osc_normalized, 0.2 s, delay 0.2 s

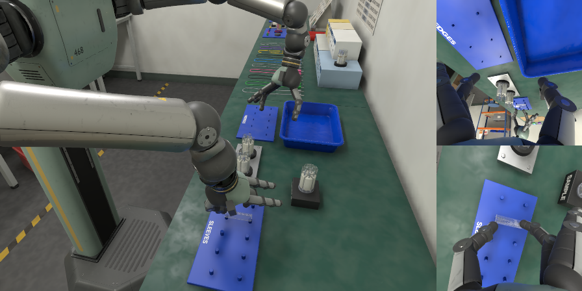R 576 -212 62, 8 40 -91, 91 33 23, 38, tips 0 -30 145, 23 99 132, 0 26 147, -23 100 131. L 643 202 106, -15 -34 -93, 92 -39 0, 105, tips 0 62 145, 23 -102 129, 0 -61 147, -23 -102 129. Base. Camera 664 -664 568, -21 79 -58, 97 24 -3

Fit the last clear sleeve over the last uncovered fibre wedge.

[-0.015, -0.004, 0.001, -0.074, -0.108, 0.179, 0.54, 0.000, 0.011, 0.000, 0.000, 0.000, 0.000, 0.000, 0.000, 0.000, 0.000, 0.000, 0.000, 0.000, 0.000, 0.000, 0.000, 0.000, 0.000, -0.68, 0.000, 0.000, 0.000, 0.000, 0.000, 0.000, 0.000, 0.000, 0.000, 0.000, 0.000, 0.000, 0.000, 0.000, 0.000]
